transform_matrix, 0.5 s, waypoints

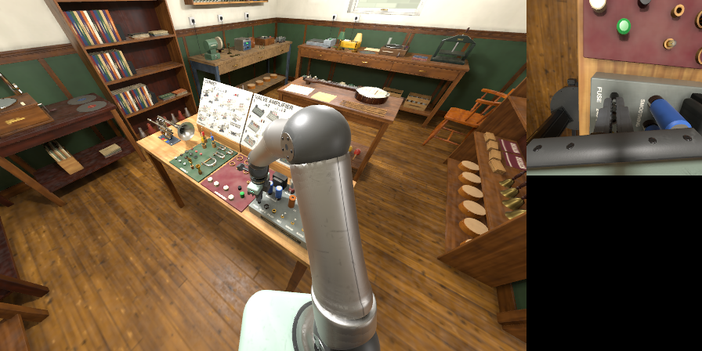R 480 211 94, 0 1 -100, 93 -37 0, 6. Head 5 46. Camera 13 156 718, 70 6 -72, 8 -100 0
matrix: 0.373 0.928 0.000 0.480 0.928 -0.373 0.005 0.211 0.005 -0.002 -1.000 0.094; gripper: 0.006
head: 0.079 0.799

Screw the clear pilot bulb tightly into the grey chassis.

matrix: 0.373 0.928 0.000 0.480 0.928 -0.373 0.005 0.211 0.005 -0.002 -1.000 0.093; gripper: 0.026
head: 0.077 0.799
